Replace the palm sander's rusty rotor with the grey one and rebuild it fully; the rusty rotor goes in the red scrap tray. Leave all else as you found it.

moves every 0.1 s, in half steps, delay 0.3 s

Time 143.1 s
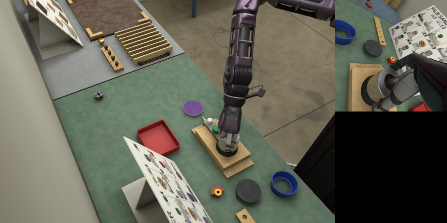C551 R551690377501600500474500403080t513492604i520583606m506586606r492534556l482533550e566605451

R499496496497612503500
R501498496499598503500
R503500495501582502500
R503502497502570499500e474500439
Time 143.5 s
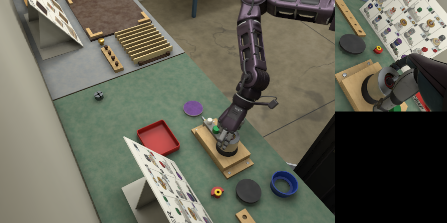C551 R550690377501600501427501431080t513492604i520583606m506586606r492534556l483533550e568616454

R507502496501570497500t500508501i500499499m500496500e459442400
R503500497502572499500i500499499e455396367
R498496501503578501500i500500499m500496500
R497496505504590501500t499505500i500506498m500490500e488416365
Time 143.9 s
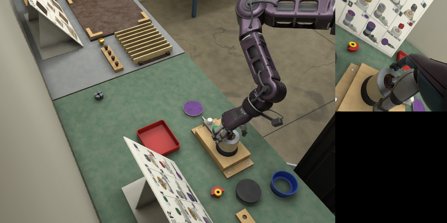C551 R550689377501600499402500483080t513492604i520583606m506586606r492534556l483533550e565621444

R499498504504604501500m500496500e500436374
R501496502503590501500t500504500m500496500e507454397
R502496499502552499500t500502500i500503499e507472443
R502498499502494499500t500506500i501500500m499496499r500500499l500500499
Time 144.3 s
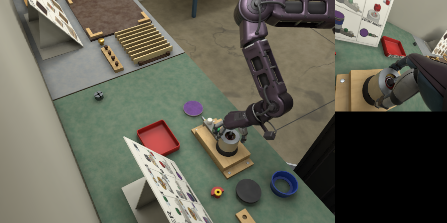C551 R550690377501600499409501541066t513501605i519582607m506578606r492534556l483533550e559602415

R501498502502438499500t500502500i501494499m500497500r499500500e501476516
R503500501502398499500t500499500i500493499e498488553
R504500501502382499500m501500500l500500501e496510604
R504500501500380500500t499504500i500506500m500498500e502538644
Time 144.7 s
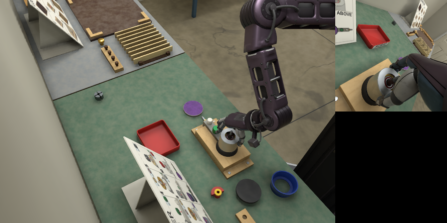C551 R550690376500600499420500560062t513504605i520582607m505575605r492533555l482533550e559597409

R504498501498380501500t500511500i500504501m500495500r500501498l500500499e516548663
R504498501498380501500t500516499i500499501m499492499r500500497l500500498e531546656
R502498499500378500500t500516499i500495501m500492499e539536635
R500498500500380500500i500495500m500490499r500500498l501500498e537526597
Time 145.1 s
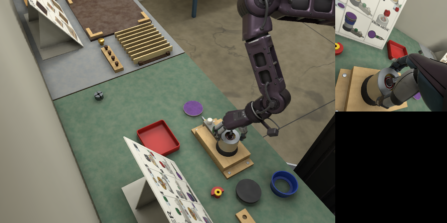C551 R550690377501600500400501490061t513504605i520580606m506575605r491533556l482533550e560602431

R501500497500382500500t499514499m501489499r500500498e523494553
R501498497496398499500r500500498l501501498e505464509
R501498497496428499500r500500498l500500498e493452479
R499498498498454501500
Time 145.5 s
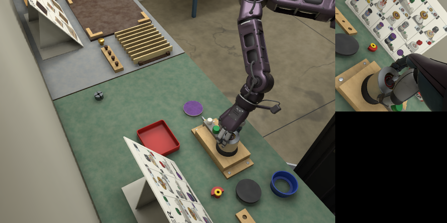C551 R551690377501600502437502423056t514507605i520577607m504575605r491534552l482533548e566606450

R501498497501466502500r500500498l500500498
R499498498501468502500
R501498496500468500500
R503498495500468500500t498514499r500501499l500501499
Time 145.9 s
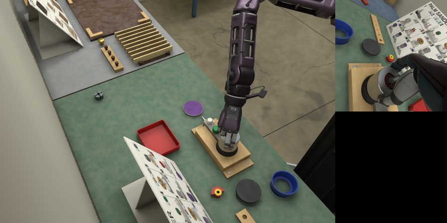C551 R551690377501600500475501403056t513507605i520576606m505575605r491533550l482534546e565600447

R503498497500466500500
R503500497500448500500
R503500497500424500500
R503498497499400498500r500501499l500500499
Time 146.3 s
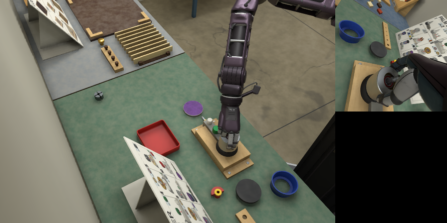C551 R550689377500600501498501400056t514506605i520576606m505574606r492534549l482534544e565605449

R503498497499388498500e480536443
R503498497499382498500
R503498497500380500500e471512404
R504498499502398499500
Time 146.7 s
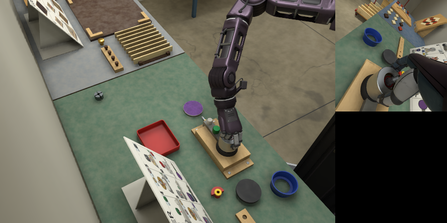C551 R550689377499600501539501408056t513506605i520576606m505574606r492534548l482535543e565613448

R504498499502440499500
hold
hold
Rt497515498m500490498r500501499
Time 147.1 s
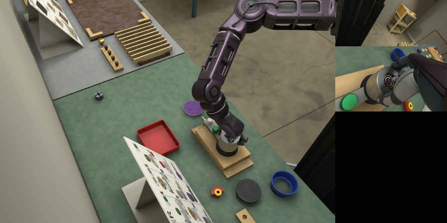C551 R550689377500600499591500459056t514506605i520576606m505574606r492535547l481535543e560616432

Rt498512499m500492499
Rt499505500i500499500m500497500r499500500
Rt501499500i500501500m500501500r500499501
R504498499t501497500i500503500m500503500
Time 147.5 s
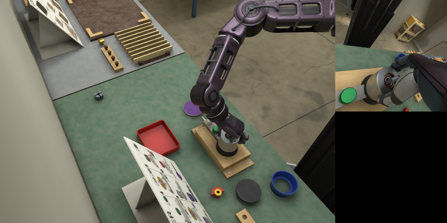C551 R550689377500600500595500467056t513506605i520576606m505574606r492535547l481535543e560616430

R504498499500506500500t500496500i500505500m500505500
R504498499501540502500t500487499i500509499m500512500r500499502l500500501e507494536
R503498501501582502500t499488499i500508499m500510500r500499505l501499504e516484568
R503498501500612500500t499493499i500503499l501499503
R503498501500620500500t499499500i500501500m500501499l501499505
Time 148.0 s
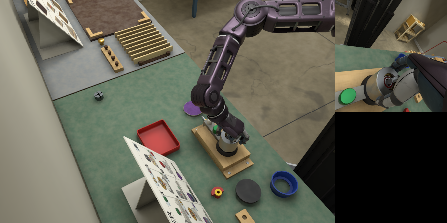C551 R550689377500600500594500467063t514503604i520579606m505577606r492535548l481535543e560616430

R504498499498614501500r500500502e526472574
R502498499498608501500r500500502l500499503
R501498497498590501500
R503498497498564501500r500500502l500500501e498446494
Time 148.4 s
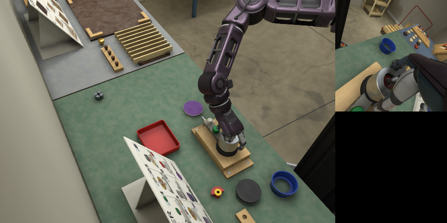C551 R550689377500600501557501418081t513492604i520584606m505587605r492534552l482533547e563614443

R504498499498542501500
R504498499500534500500e496462482
R504500499499532498500
R506500498499532498500
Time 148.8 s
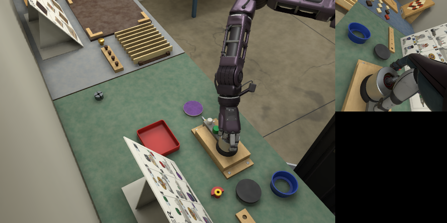C551 R550689377500600500498500400081t512492604i520585606m505586605r492534555l482533550e565602447

R504498499500534500500
R502500499502542499500
R502500499503566501500
R501500497501592502500
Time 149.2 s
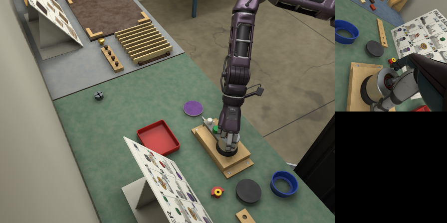C551 R551689377501600500478500403081t512492604i520585606m505586605r492534556l482533550e566605451

R497498499499612503500e500550494
R497496497497614503500
R501496496499596503500
R503500497501574502500
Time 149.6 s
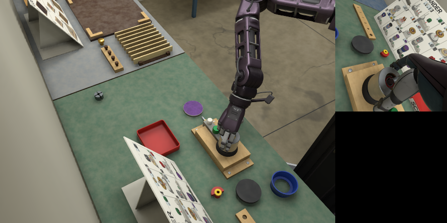C551 R551690377501600502443502418081t512492604i520585606m505586605r492534556l482533550e569614455

R504500499501558502500e484516457
R505502496500554500500t500501500m500498500e475486443
R504502494501560497500t500507501i500497500m500494501e460428401
R501500497502572499500i500497500
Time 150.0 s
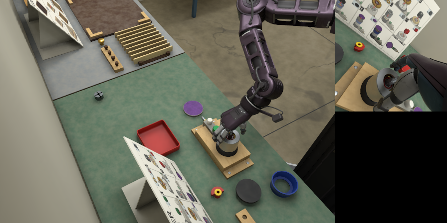C551 R550689377500600499405500469081t512492604i520585606m505586605r492534556l482533550e566621448

R496496501503584501500t500506500i500495499m500492500
R497496503503596501500t500504500i500501499m500496500e491414360
R499496503503604501500t500504500i500507498m500496500e503438373
R503496501503582501500t500505500m500496500e507460412
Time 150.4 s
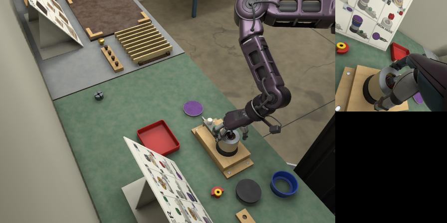C551 R551690376501600499400501508071t513497605i520581607m505582606r492534556l482533550e560612432

R504498499502540499500t500504500i500498500m500498500e506478454
R503498501501476497500t500501500i500497500m500498500
R501498502502422499500t500499500i500488500m500500499
R504500501502390499500t500505500i500500501m500498499e496494573
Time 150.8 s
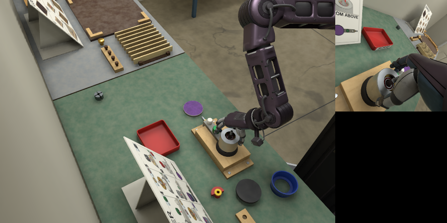C551 R550689377499600499423500564066t513503605i520586605m505576606r492534556l482533550e559599409

R506500500499382498500t500512500i500499501m500496500r500500498l500500498e499522614
R506500500499380498500t500517499i500498501m500493500e506544651
R503500501500378500500m500492499r500500497l501500498e521550663
R501500502498378501500t499514499i500496500m500490499l501501498e535546648
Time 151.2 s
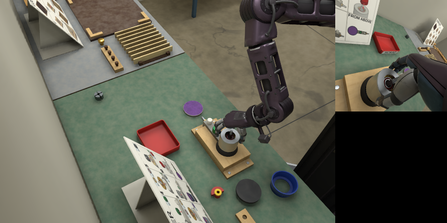C551 R550689377500600500406500533061t513503605i520578606m505575605r492534556l482533550e559596413

R500500500498378501500m500489499r500500498e540534626
R500500500498380501500t498514499r500500498l500500498e535516590
R502502499498382501500r500500498l500500498
R499500498498404501500e498458488
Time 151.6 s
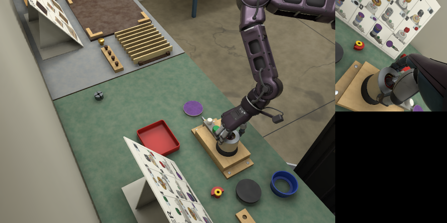C551 R551689377501600501410502456056t515507605i520576607m505575605r492534553l483533547e562604440

R497498499498436501500t497513499r500500498l500500498
R499500498498460501500
R499500498500466500500
R499500496500468500500r500501499l500501499
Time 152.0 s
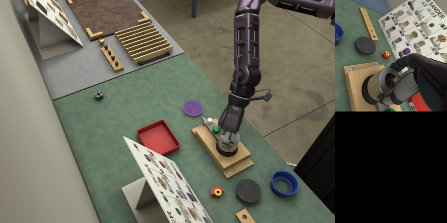C551 R551689377500600501468501405056t514507605i520576607m504575605r492534550l482534545e565601448

R499500496500468500500
R501500496500468500500
R499500498500460500500m501490499r499501499l500501499
R499500498500436500500
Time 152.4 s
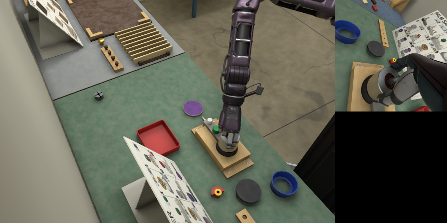C551 R551689377500600501487501401056t514507605i520576607m505575605r492534549l482534544e565600446

R501500497500410500500e491548480
R501500496499392498500
R501500496499384498500
R501500496499380498500e474522414
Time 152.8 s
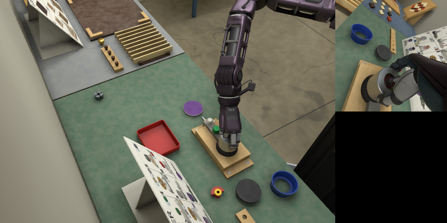C551 R550689377500600501515501401056t514507605i520576607m506574605r491535548l482535543e566609450

R503500495500384500500t498512499m500492499r500501499e476506407
R503498495500418500500t499504500m500497500r500501500
R503498497502466499500t500499500i500501500m500501500r500499500
R504498499503530501500t499498500i500503500m500503500r500499500
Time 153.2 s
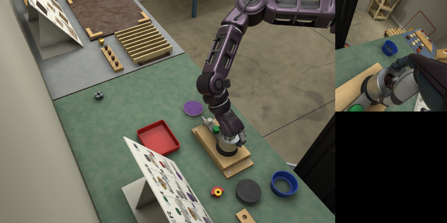C551 R550689377500600500577500436056t513506605i520576607m506574605r491535547l482535543e562615439

R502500499503582501500t498496500i500505500m500505500e514490565
R503500501501612502500t498487499i500509499m500511500r500499503l500499501
R503498503500618500500t499487498i500508498l500498504e525476584
R503498501500612500500t500493499i500504499m499506500r500499506l500499503
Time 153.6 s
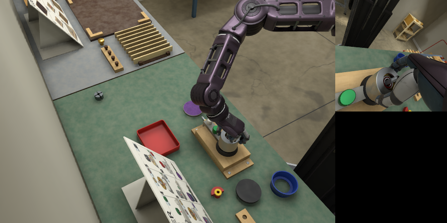C551 R550689376500600500589500454062t514503604i520578607m506576605r491535547l482535542e561615435

R502500499501606502500t500499500l501499505e522472554
R501498497499590503500
R503496497496566501500r500500502l501499503
R501498497498548501500
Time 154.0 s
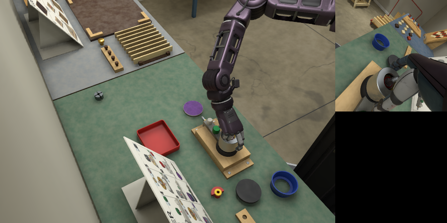C551 R550689377500600501542501409081t513491603i520586605m506586605r491534551l481534545e564611446

R504500499499540498500i500501500r500500501l500500501e496464487
R506498498499538498500
R506500498499540498500
R504500499500550500500
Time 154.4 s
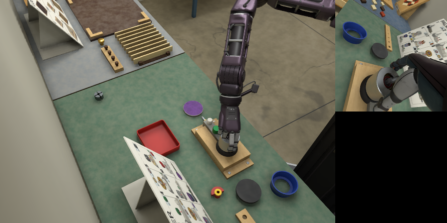C551 R550689377500600500491500400081t512492604i520586605m505586605r492533555l482533549e565602448

R500500500503572501500
R500498500501592502500
R499498498499608503500e498548488
R499496496499614503500
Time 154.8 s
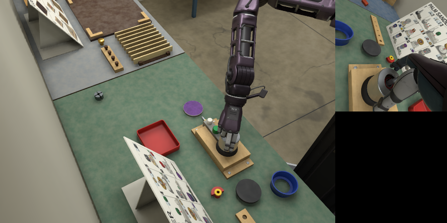C551 R551689377501600500468501405081t512492604i520586605m505586605r491533555l482533550e567608453

R499498496499606503500e475526441
R501500497501594502500e472516433
R504502494502584499500e462474407
R505500496502580499500e456420376
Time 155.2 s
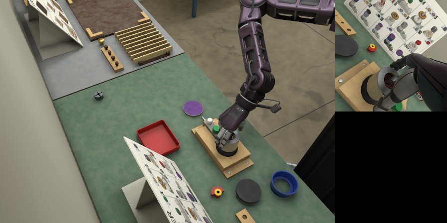C551 R550689377501600500417501445081t512492604i520586605m505586605r491533555l482533550e568618452

R499498498503580501500
R497496503505584503500e481408363
R497496505504598501500e496426369
R499496504504600501500e505446385
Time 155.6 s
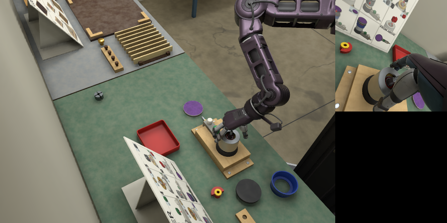C551 R551689376502600498400502500081t512492604i520586605m505586605r492533555l482533550e561614435

R500496500502572499500e508466426
R502496499502532499500
hold
hold
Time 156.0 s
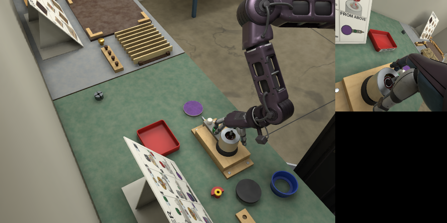C551 R550689377500600499422500563081t512492604i520586605m505586605r491533555l482533550e559599409

Rt500502501m500499500
Rt500507501i500497500m500495500
R501500497500498500500t500505501i500497500e502492493
R502500499t500502500i500498500m500495500
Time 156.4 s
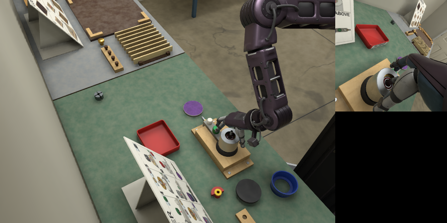C551 R550689377500600499427501568081t512492604i520586605m505586605r492533555l482533550e559598408

R502500499500498500500i500501499m500495500
Ri500503499m500495500
R502498499500498500500t500502499i500507498m500495500
R504498499500496500500t500502499i500508498m500495500
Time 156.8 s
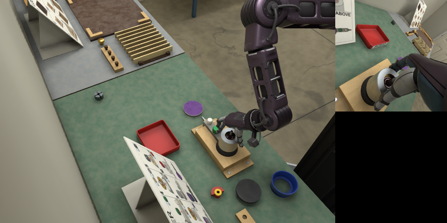C551 R550689377500600499426501567071t513496605i520579607m505581605r491533555l482533550e560597407

R504498499501490502500t500504500m500495500
R502498499501454502500t500505500m500495500
R502500499500416500500t500506500m501500500
R504500499499388498500t500505500m500501500e494510594
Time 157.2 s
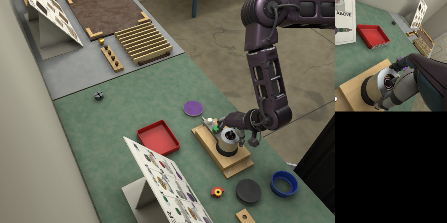C551 R550689377500600499425501566068t513499604i520584606m505575605r491533555l482533550e560597407

R506500500499382498500t500502500i500499500m500498499e498536633
R504498501500382500500t500506500i500496501m500493499r500501499l500500499e509552661
R502498499498380501500t500512500i500494502m500490499r500500498l500500498e526550660
R502498499498378501500t499514500i500494502m500490499r500500497l501500498
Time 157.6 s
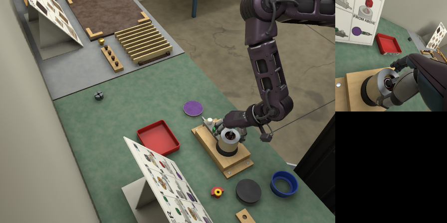C551 R550689377501600500404501527065t513503604i520587605m505574605r491533555l482533550e559596414

R502500499498382501500t499515499i500495501m500489498l501500498e537524610
R502500499500384500500i500496500r500500498l501501498e534526579
R502500499498390501500m501488498r500500498l500500498
R502498499496414499500m501488499r500500498l500500498e498456486
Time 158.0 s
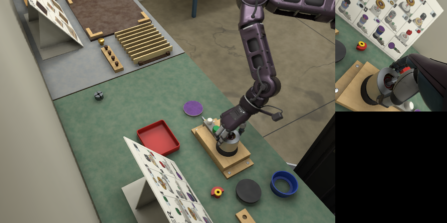C551 R550689377501600501413501451060t514505605i520581607m504573605r492534553l482533548e562604442

R500498500498442501500
R500500500500464500500r500500498l500501498
R500500500500468500500
R500500500500470500500
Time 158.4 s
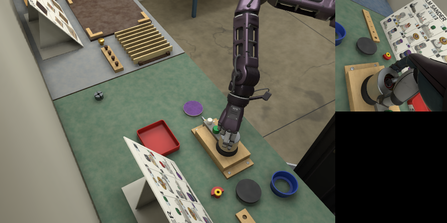C551 R551689377501600500471500404058t513505604i520578607m504573605r492533550l482533545e565601448

R499500498501468502500t498515499r500501499l500501499e503528516
R502500499500468500500
R502500499500456500500
R502500499500432500500
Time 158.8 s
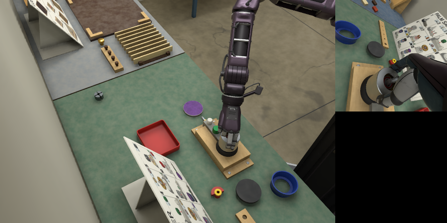C551 R550689377500600500491500400058t514505604i520577608m505572605r492533549l482534544e565602448

R502500499500410500500t497515499i500501499r500501499
R501500497499394498500
R501500497499384498500e474528426
R501500497500380500500
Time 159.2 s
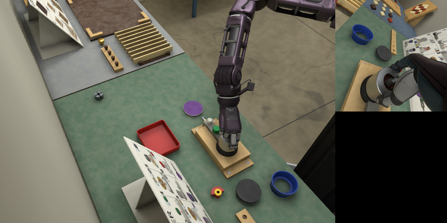C551 R550689377500600501518501402057t514505604i520577608m505573605r492534548l482535543e566609450

R501500497500386500500e476504407
R501500497502422499500
hold
hold
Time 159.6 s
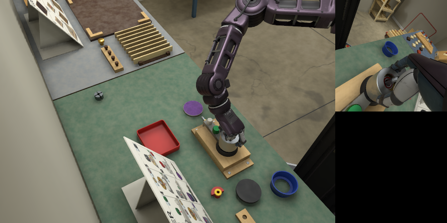C551 R550689377500600499578500438058t513505604i520578607m505573605r492535547l482535543e562616438

R502500499501498502500
hold
hold
R501494497
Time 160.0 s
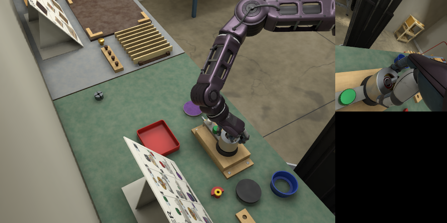C551 R550689377501600500595499467058t514505604i520577607m505573605r492535547l482535543e560616430

R501488497
R501488497
hold
R504490499
